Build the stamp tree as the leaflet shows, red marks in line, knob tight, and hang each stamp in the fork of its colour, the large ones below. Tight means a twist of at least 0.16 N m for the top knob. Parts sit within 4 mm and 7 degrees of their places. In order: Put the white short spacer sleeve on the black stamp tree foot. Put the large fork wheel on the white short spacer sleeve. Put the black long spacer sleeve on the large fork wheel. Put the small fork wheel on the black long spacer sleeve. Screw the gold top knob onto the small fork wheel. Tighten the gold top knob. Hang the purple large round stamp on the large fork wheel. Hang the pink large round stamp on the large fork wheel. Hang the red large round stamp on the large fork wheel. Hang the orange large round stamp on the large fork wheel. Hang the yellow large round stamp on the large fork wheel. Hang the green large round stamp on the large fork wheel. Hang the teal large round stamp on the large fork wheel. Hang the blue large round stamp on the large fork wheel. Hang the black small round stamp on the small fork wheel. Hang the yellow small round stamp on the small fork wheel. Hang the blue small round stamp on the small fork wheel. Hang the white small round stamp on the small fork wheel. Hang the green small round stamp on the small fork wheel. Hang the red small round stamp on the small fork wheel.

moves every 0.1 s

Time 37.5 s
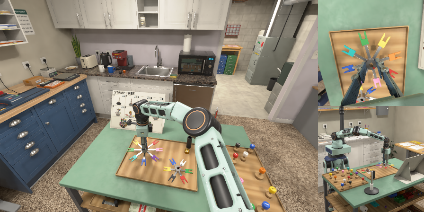C530 R478656400500600501501499600033e531565335 E511531

R514459495500505500500
R522465491500509500500
R529473487499513500500
R534480487499515500500
R537484487499516500500
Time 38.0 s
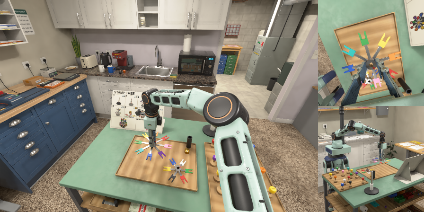C530 R492640394500600501522499597033e543549328 E511531

R536485486499516500500
R536485484499516500500e526479482
R536485483499516500500
R537485483499516500500
R536486483499516500500
